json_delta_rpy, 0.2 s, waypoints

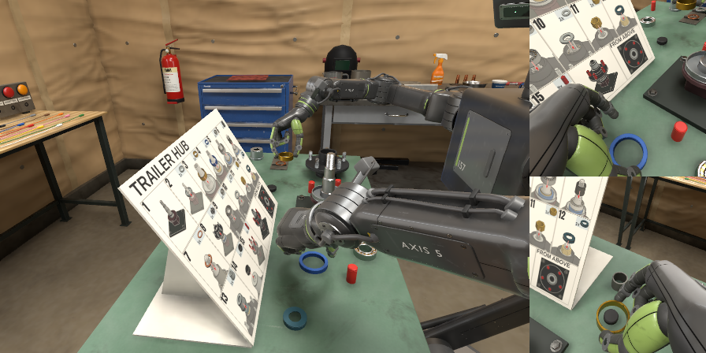R 507 -172 116, -7 48 -88, 98 19 2, 24, tips 15 20 124, 15 74 125, 6 44 65, -9 41 58, -21 40 53. L 423 154 57, -23 -43 -87, -87 49 -1, 44, tips 15 -6 124, 15 -88 125, 6 -44 75, -10 -40 66, -21 -39 59. Base. Camera 428 629 423, 16 -89 -43, -99 -17 -2

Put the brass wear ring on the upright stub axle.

{"right": {"position": {"x": -27.4, "y": 31.2, "z": 32.0}, "rotation": {"roll": 0.0, "pitch": 0.6, "yaw": 1.5}, "grip": 0.09, "thumb": {"thumb_x": 0.9, "thumb_y": 11.2, "thumb_z": -1.8}, "index": {"index_x": 1.2, "index_y": -10.3, "index_z": -1.7}, "middle": {"middle_x": 0.0, "middle_y": 1.0, "middle_z": -2.0}, "ring": {"ring_x": -1.0, "ring_y": 1.0, "ring_z": -2.0}, "little": {"little_x": 0.2, "little_y": 0.4, "little_z": -1.3}}, "left": {"position": {"x": -0.1, "y": -0.2, "z": -0.1}, "rotation": {"roll": 0.1, "pitch": 0.0, "yaw": 0.0}, "thumb": {"thumb_x": -0.1, "thumb_y": 0.6, "thumb_z": 0.0}, "index": {"index_x": 0.0, "index_y": -0.2, "index_z": 0.0}, "middle": {"middle_x": 0.0, "middle_y": 0.0, "middle_z": 0.1}, "ring": {"ring_x": 0.0, "ring_y": 0.0, "ring_z": 0.2}, "little": {"little_x": -0.3, "little_y": 0.0, "little_z": -0.6}}, "base": {"forward": 0.0, "left": -0.1, "turn_left": 0.0}}
